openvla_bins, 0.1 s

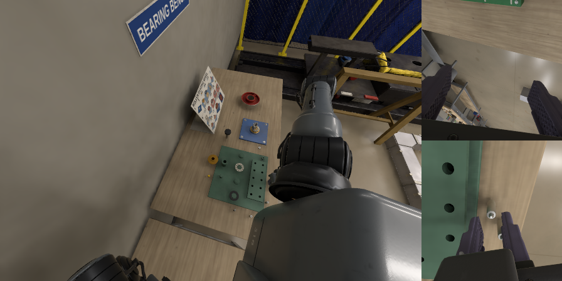R 367 248 832, -1 50 87, 100 -3 2, 25. L -114 453 346, 33 86 38, 52 -51 69, 94. Base. Head -66 60. Camera 1765, 0 -50 -87

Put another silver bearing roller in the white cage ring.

129 129 131 128 128 128 69 128 128 128 128 128 128 255 128 128 128 128 128
